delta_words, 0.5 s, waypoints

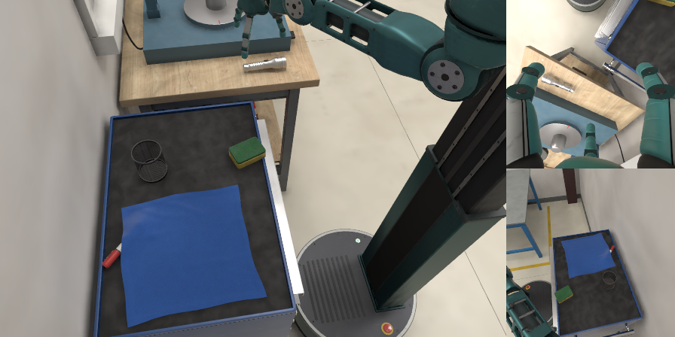R 6 713 969, 0 100 0, -98 0 -18, 148, tips 0 -84 153, 73 42 153, -73 42 153. Camera 927, 0 82 57, 100 0 0

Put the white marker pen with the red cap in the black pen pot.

R left 155 up 39 near 117 tipaway 2 ccw 27 tipleft 7
